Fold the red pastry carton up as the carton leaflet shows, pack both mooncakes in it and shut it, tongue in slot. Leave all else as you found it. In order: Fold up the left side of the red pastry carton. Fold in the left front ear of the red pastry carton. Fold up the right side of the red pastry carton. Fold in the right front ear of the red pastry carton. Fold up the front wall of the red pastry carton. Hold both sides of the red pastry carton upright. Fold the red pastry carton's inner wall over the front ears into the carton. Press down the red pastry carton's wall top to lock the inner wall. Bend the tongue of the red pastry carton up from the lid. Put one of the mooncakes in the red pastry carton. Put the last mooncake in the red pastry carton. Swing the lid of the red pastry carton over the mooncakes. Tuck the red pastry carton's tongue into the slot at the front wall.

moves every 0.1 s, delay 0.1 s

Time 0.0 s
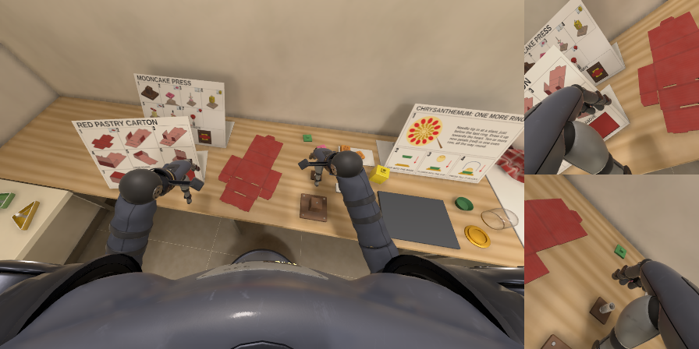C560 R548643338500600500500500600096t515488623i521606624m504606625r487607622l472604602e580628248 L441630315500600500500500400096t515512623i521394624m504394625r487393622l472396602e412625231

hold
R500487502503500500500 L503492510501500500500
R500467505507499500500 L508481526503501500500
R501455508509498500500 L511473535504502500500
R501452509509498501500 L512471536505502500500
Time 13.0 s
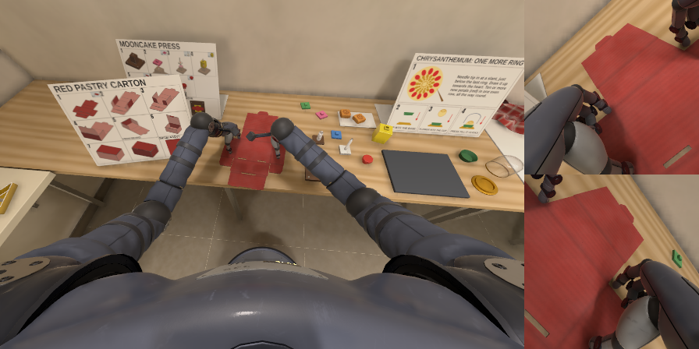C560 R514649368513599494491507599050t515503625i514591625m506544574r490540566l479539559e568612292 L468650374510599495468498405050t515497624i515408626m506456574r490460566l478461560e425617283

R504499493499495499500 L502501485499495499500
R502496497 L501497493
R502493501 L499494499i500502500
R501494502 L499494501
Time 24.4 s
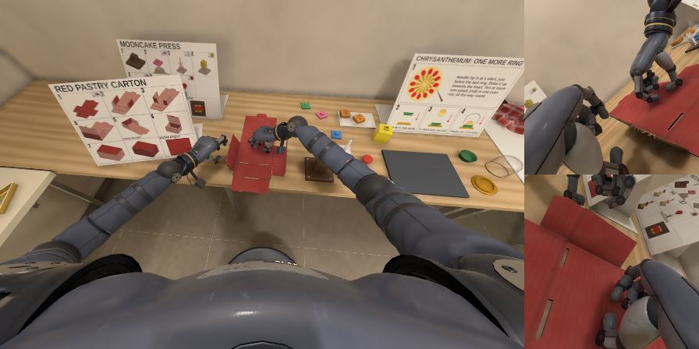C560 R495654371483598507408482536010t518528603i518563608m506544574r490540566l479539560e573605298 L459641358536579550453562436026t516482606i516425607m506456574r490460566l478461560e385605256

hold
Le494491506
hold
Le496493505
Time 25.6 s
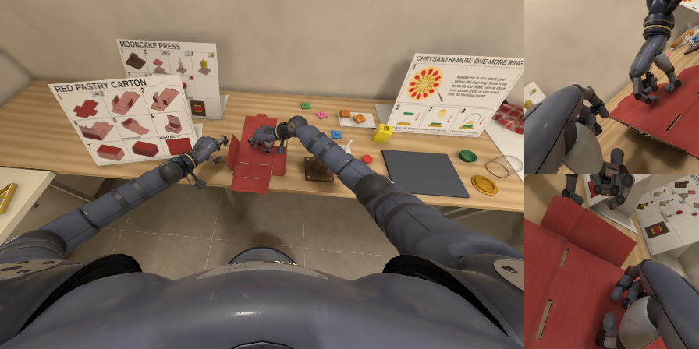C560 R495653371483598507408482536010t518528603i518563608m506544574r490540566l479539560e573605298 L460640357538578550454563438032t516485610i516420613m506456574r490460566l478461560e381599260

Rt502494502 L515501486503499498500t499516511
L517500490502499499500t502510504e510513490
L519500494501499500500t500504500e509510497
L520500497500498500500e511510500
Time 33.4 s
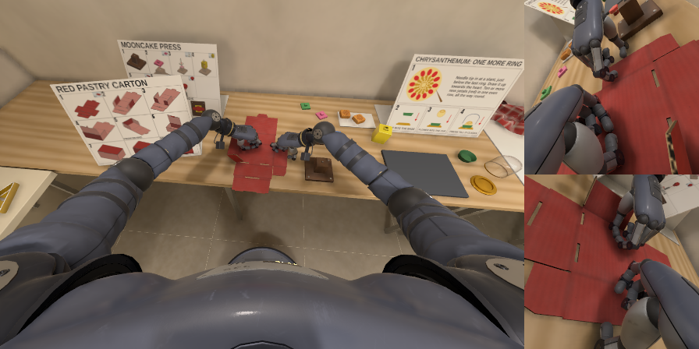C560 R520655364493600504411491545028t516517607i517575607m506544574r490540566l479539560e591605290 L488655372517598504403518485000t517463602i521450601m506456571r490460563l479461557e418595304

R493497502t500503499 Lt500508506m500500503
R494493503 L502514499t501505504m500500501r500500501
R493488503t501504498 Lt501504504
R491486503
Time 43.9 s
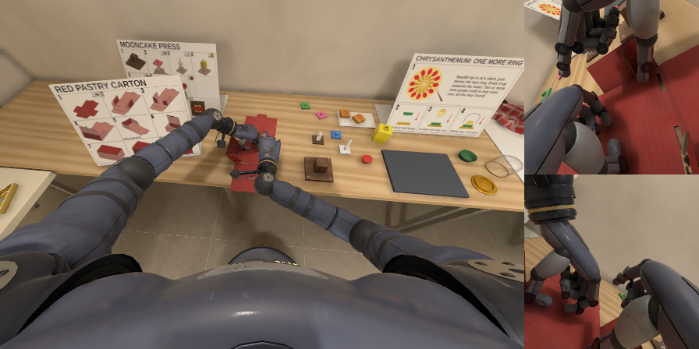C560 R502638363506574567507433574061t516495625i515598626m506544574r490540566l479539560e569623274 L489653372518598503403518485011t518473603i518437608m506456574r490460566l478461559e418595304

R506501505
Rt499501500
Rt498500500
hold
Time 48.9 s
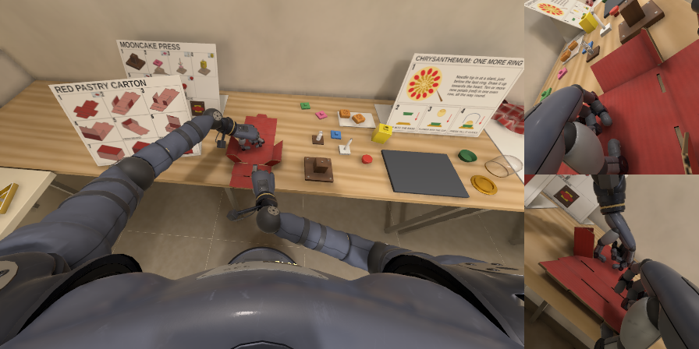C560 R494647329494588546488453588026t516518607i516575608m506544574r490540566l479539560e577626260 L489654372518598503403518485011t518473604i518437608m506456574r490460566l478461559e418595304

R502464524499502500500e493495524
R504468530499503500500e492493526
R505474534499503500500
R505481538499502500500
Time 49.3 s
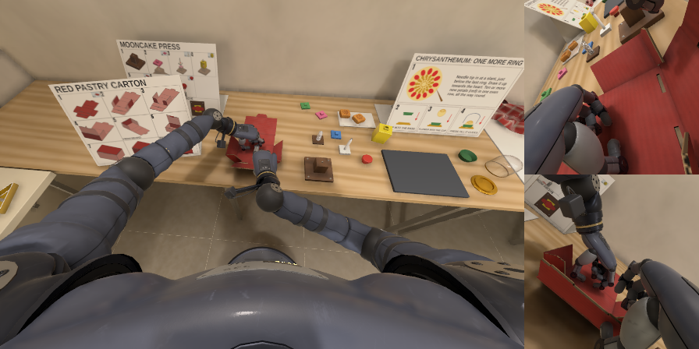C560 R496631341496589545492454589027t517518607i516575608m506544574r490540566l479539560e573624271 L489654372518598503403518485011t518473604i518437608m506456574r490460566l478461559e418595304

R505487540499502500500
R505493536499502499500
R504498525499502499500t499501500
R506501498499500500500e508499499
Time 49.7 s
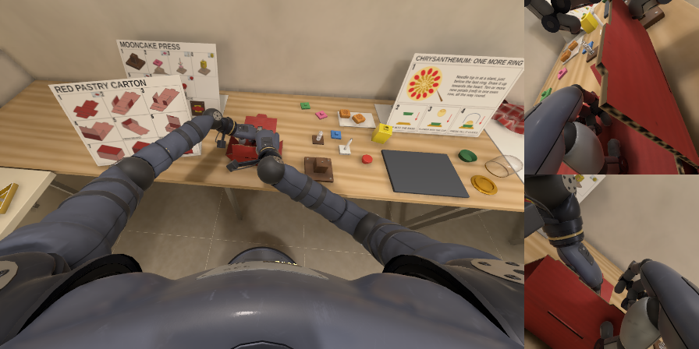C560 R498627355498590544494456590026t517518607i516575608m506544574r490540566l479539560e570620279 L489654372518598503403518485012t518473604i518437608m506456574r490460566l478461559e418595304

R511502474500496500500e523502485
R520507462499492500500e539500475
R526509465498487500500e552493474
R527504481497480499500t499500499e561478486
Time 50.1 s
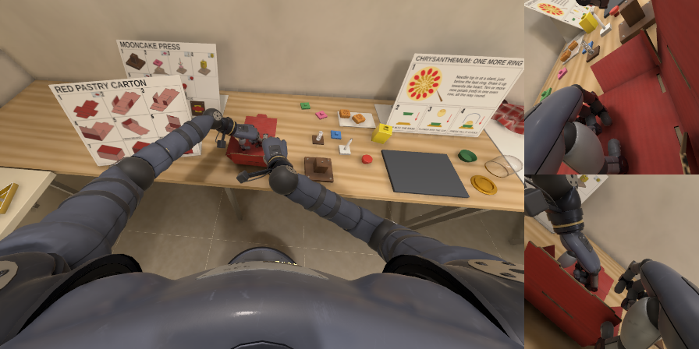C560 R504629344494590543487457589026t516519607i516575608m506544574r490540566l479539560e580621274 L489654372518598503403518485011t518473604i518437608m506456574r490460566l478461559e418595304

R524497499497474499500e563463502 L496508498
R515494513497471499500t501500500e553455515 L495490498
R506494521498470499500e539453524 L493470497
R499494525498470500500 L488455495500495498500t500498501
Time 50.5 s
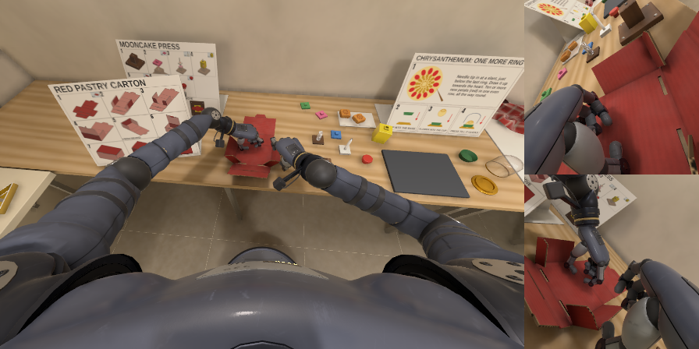C560 R512628343481592535453461579026t516519606i516575608m506544574r490540566l479539560e604607272 L488650371518598503403518485015t519477605i518437608m506456574r490460566l478461559e416594303

R496494526498472500500 L482458490500491498500t499493500e461484490
R496495524499477500500 L479471489500489498500t498492500
R495498520499482501500 L479484490500488498500
R495501517499485501500e498464528 L480490489500488498500
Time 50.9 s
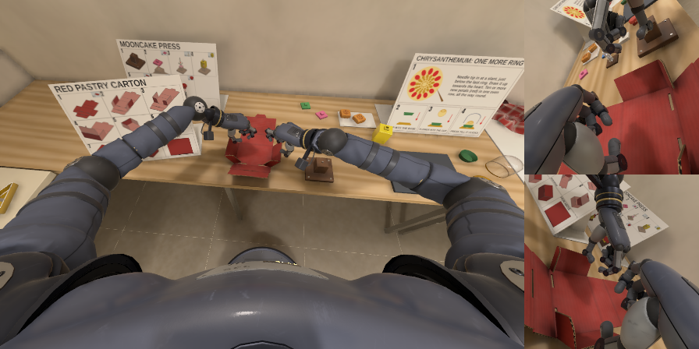C560 R510626353471593523427463557026t517519606i516575608m506544574r490540566l479539560e611588287 L480635367519598506406520472009t518471606i518437608m506456574r490460566l478461559e402588299

R495502517500486500500e493466527 L479492489501488499500
R495502518500486499500e488481521 L480494491501488498500
R493503517500486500500e483502514 L482496493501488498500
R491504516500486500500e480518509 L483499494501487498500
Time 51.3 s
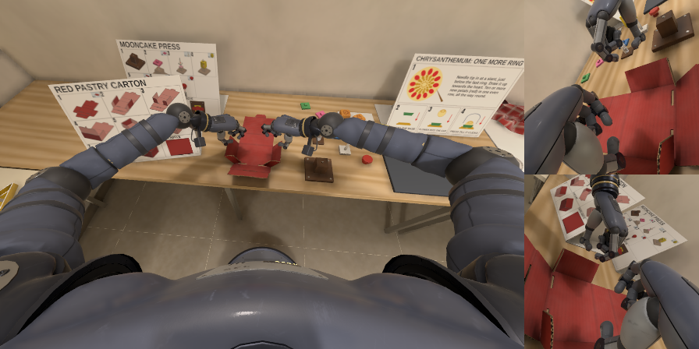C560 R508627361467593516416463541026t517519606i516575608m506544574r490540566l479539560e608576297 L472632363520597511413523456008t517469606i518437608m506456574r490460566l478461559e390586291

R491504515500486500500e476520509 L483499494502487497500
R491505515500486500500e474515511 L479502494504483495500
R491504514500486501500e473510513 L474504494506478494500
R494502508500491501500e482506509 L474507494507476493500
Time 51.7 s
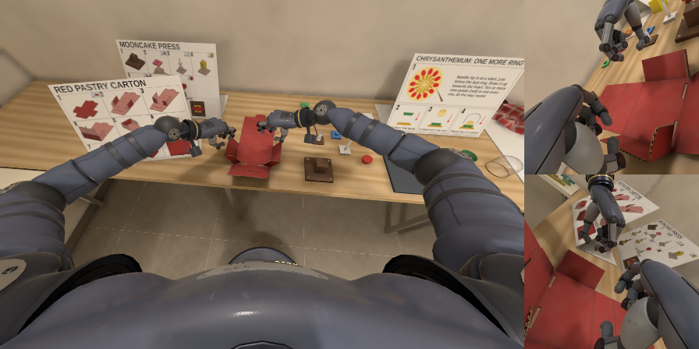C560 R503629368463593508409463520026t517519606i516575608m506544574r490540566l479539560e595584303 L462632361522595523431531435008t517469606i518437608m506456574r490460566l478461559e379586277

R498500503 L477507496507477493500
L483506497506481494500
L488505498505486496500
L493503500503492498500
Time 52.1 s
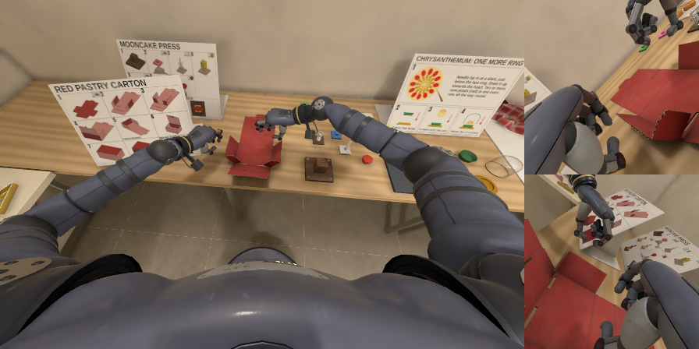C560 R503629368463593507409462518026t517519606i516575608m506544574r490540566l479539560e593584304 L454634360522591536453542423008t517469606i518437608m506456574r490460566l479461559e378593266

L496502501
hold
hold
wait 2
R500500499 L500500499
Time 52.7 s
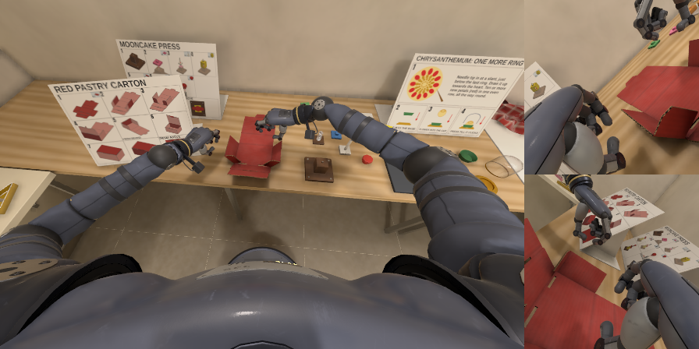C560 R503629368463593507409462518026t517519606i516575608m506544574r490540566l479539560e593584304 L453635360521590539457544421008t517469606i518437608m506456574r490460566l479461559e379597262

R501499498
L500499499
hold
hold
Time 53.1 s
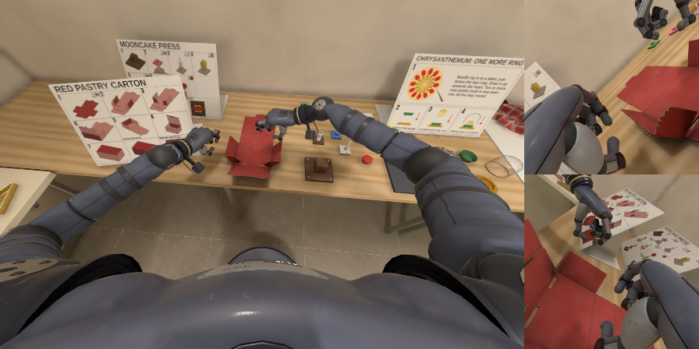C560 R503629368463593507409462518026t517519606i516575608m506544574r490540566l479539560e594584304 L453635360521590539457544421008t517469606i518437608m506456574r490460566l479461559e379597262

hold
Lt500500501i500499502
Lt501505507i499492510m500500508r500500503l501500501
R500500500 Lt502521518i500477517m498488533r499501520l501503512
Lt501534517i501464513m498459547r497478548l499493536
Lt500533510i504469505m498446539r497448552l495462547
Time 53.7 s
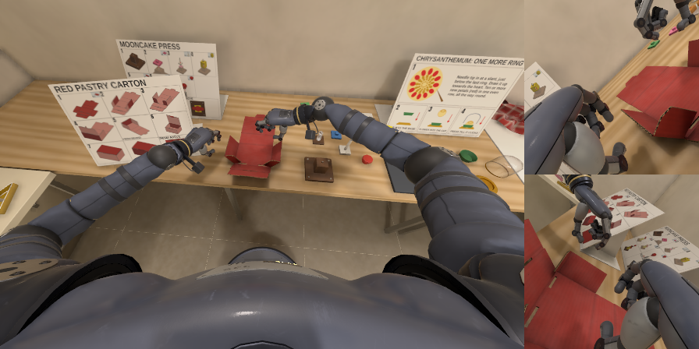C560 R503629368463593507409462518026t517519606i516575608m506544574r490540566l479539560e594584304 L453635360521590539457544421030t519482619i517420623m505453597r490462579l480464567e379597262

Lt497523500m500454517r498435532l490436530
Lt497511498i503494499m500473503r500459508l494445506
Lm500487500r501481498l499473495
Lr500492498l501492496
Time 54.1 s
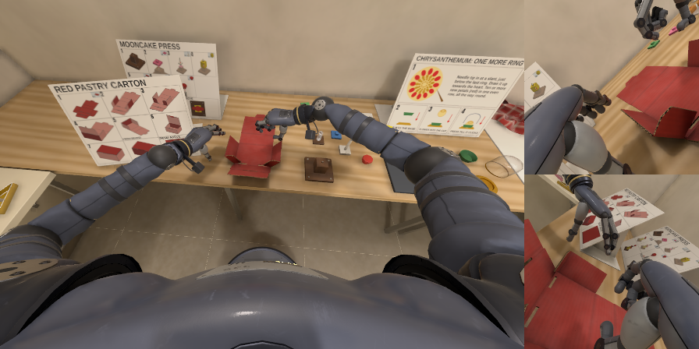C560 R503629368463593507409462518026t517519606i516575608m506544574r490540566l479539560e594584304 L453635360521590539457544421096t516511623i521395624m504397626r488400623l471402605e379597262

Ll501497498
Rt500499501i500502501m500500501 Ll500496498
Rt500490509i500512504m499504512r500499505l500500501
Rt501474514i501534506m498524533r498509529l501500515
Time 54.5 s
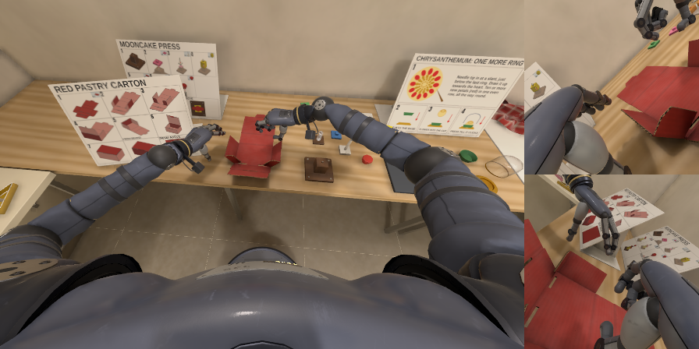C560 R503629368463593507409462518030t517516609i516579609m506544578r490540567l479539560e594584304 L453635360521590539457544421096t515512623i521394624m504394626r487393622l472395602e379597262

Rt500459507i503545500m497564537r496545547l497520540
Rt497456491i505539494m499578520r496581535l492561539
Rt497470486m500558501r498576511l488582509
Rt498485489i502508496r502542493l494562487
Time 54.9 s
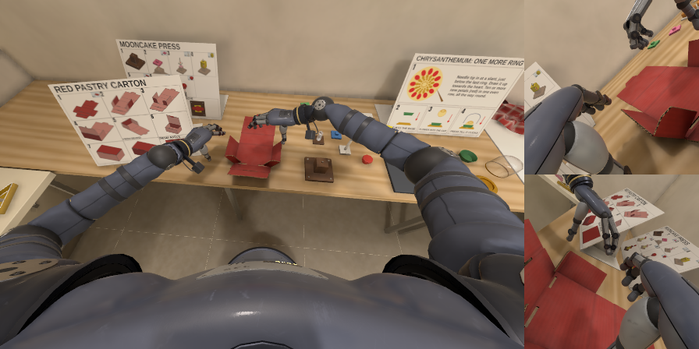C560 R503629368463593507409462518096t516474615i520625609m504613615r486599616l473577606e594584304 L453635360521590539457544421096t515512623i521394624m504394626r487393622l472395602e379597262

Rm500510496r502516493l499527483
Rt501498498r501509494l501508492
Ri505503499m500495507r497499503
Rm500495507r496501502
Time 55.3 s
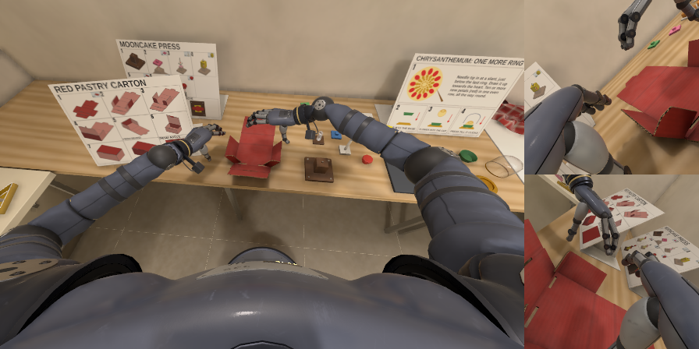C560 R503629368463593507409462518096t515463606i522630607m504628610r487628607l469623586e594584304 L453635360521590539457544421096t515512623i521394624m504394626r487393622l472395602e379597262

Ri504503499m500495507
Ri501504498m500501502r499505498
Ri500504498m500504501r500505497
Ri500504497m500505499r500505497
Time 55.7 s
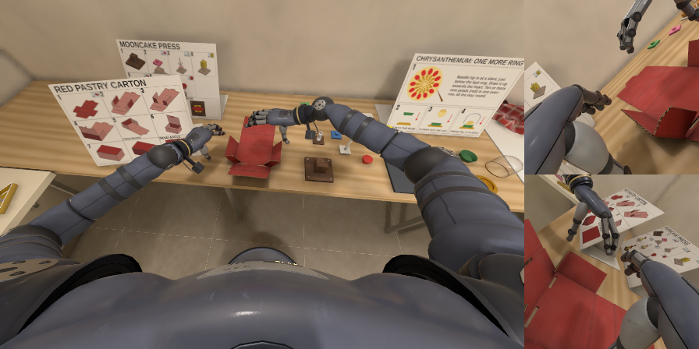C560 R503629368463593507409462518096t515463606i526636604m504626617r484631608l469624585e594584304 L453635360521590539457544421096t515512623i521394624m504394626r487393622l472395602e379597262

Ri500504496m500505499r500504498
Ri500504497m500505499r500503499
Rm500505499r500503499
Rm500505499r500504498
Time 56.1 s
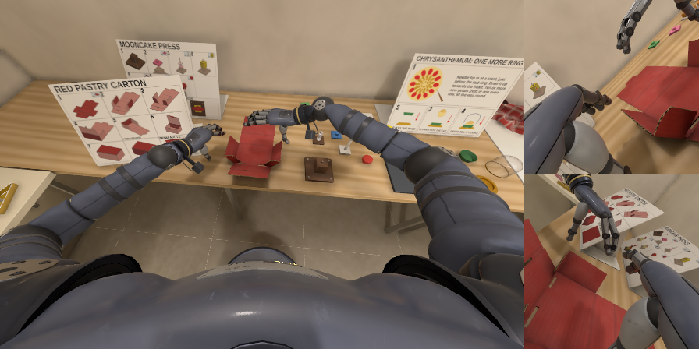C560 R503629368463593507409462518096t515463606i526641600m504633615r484636605l469624585e594584304 L453635360521590539457544421096t515512623i521394624m504394626r487393622l472395602e379597262

Rm500505498r499504497
Rm500505498r499504496
Ri500500499m500505497
R499504500m500505498 L498505500t500493501i500508501m500508500r500508500l500506503
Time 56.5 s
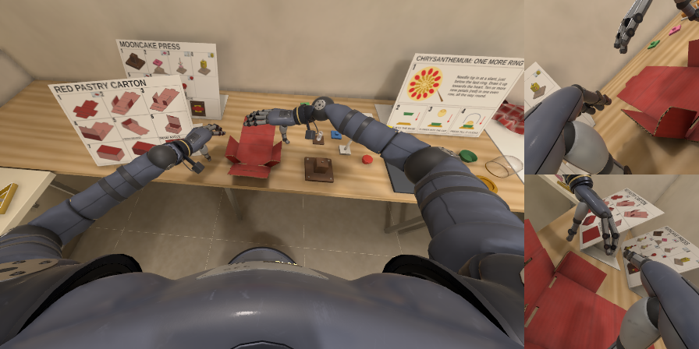C560 R503629368463593507409462518096t515463606i526641601m504639613r483641601l469624585e594584304 L453635360521590539457544421096t515512623i521394624m504394626r487393622l472395602e379597262

R499511500i500500499m500505498r500501500 L493514500t500489501i500512501m500512500r500512500l500509505
R499517500m500504498 L493520500t500486501i500513501m500511500r500512500
R499520500 L496521500t499488500i500511500m500511500r500512500l500506503
R497517500i500500501 L502517499t499488500i500511500m500512500r500512500l501509503
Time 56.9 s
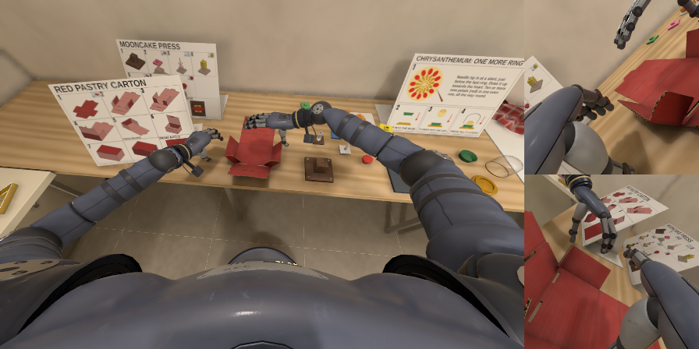C560 R503634368463593507409462518096t515463606i526640600m504645610r483642601l469624585e593587303 L451641360521590538457544421077t516499625i521408626m504405626r488406622l472404607e380597261

R496511501 L508512499t500488500i500510500m500512500r500512500l501511502
R492504501 L512507499t500499500i500505500r500506500
R489502501 L517502498t501490499i500504499m500502499r500504500l500506500
R487500501 L518499498t500499500i500503500m500503500r500503500
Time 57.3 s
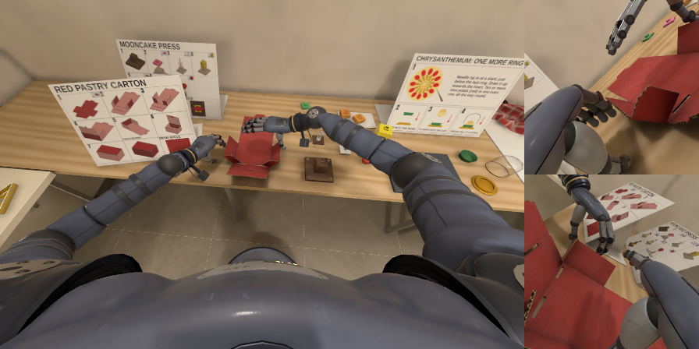C560 R499638368463593507409462518096t515463606i526641601m504645610r483642601l469624585e589590304 L455645359521590539457544421055t515488624i521419625m504418625r488419622l473416609e384603260

R487497501 L516498498t500497500i500503500m500504500r500503500l500503500
R489497501500500499500 L513498498t500492499i500506500m500504500l500502500
R491498502 L510499499t501476495i500513498m500506498
R492499501500500498500 L508499499t502468492i500517497m500509498
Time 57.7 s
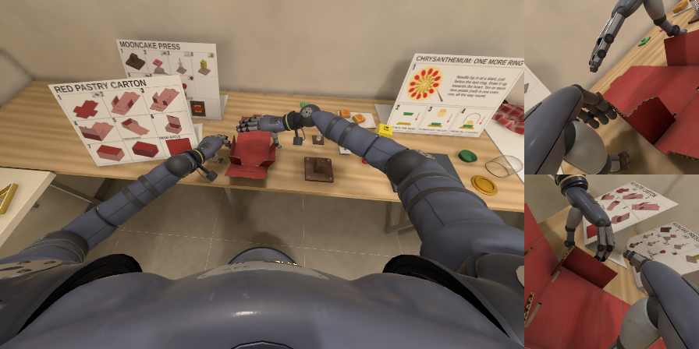C560 R495637369464593507408464518096t515463606i526641601m504645610r483642601l469624585e586589305 L461645359521590539457544421043t515481624i521424625m504422625r488421622l473419609e387606261

R493501501499500495500 L505499499t500508501i500495500m500499500
R495502501499500495500 L504500499i501487502
Li501483502
Li501489501m500498501
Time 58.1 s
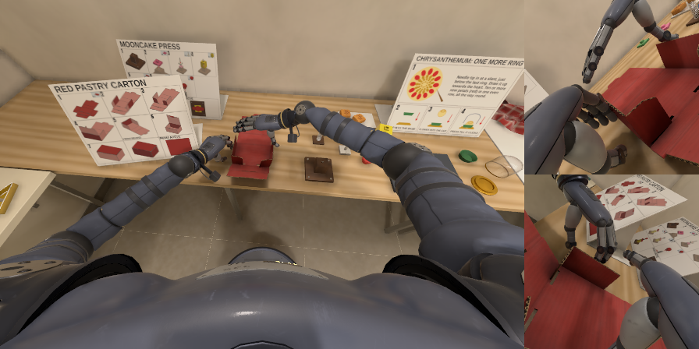C560 R493637369470595506406470518096t515463606i526640601m504645610r483642601l469624585e584586308 L463645358521590539457544421041t516480624i521424625m504423625r488421622l473419609e389607261

hold
hold
Li501498500
Li501499500
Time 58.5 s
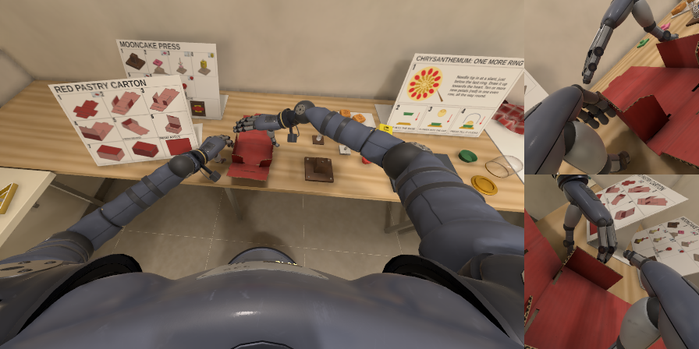C560 R493637369471595506406470518096t515463606i526641601m504645610r483642601l469624585e583586308 L463645358521590539457544421049t515484624i521418626m504422625r488421622l473419609e389607261

R497503499499500498500e497494505 L499500500i501500500
R493506499498499492500 L497500499500499500500i501501500
R491507499498499488500 L497500498i501502500
R493508499498500487500 L498500499i501502500
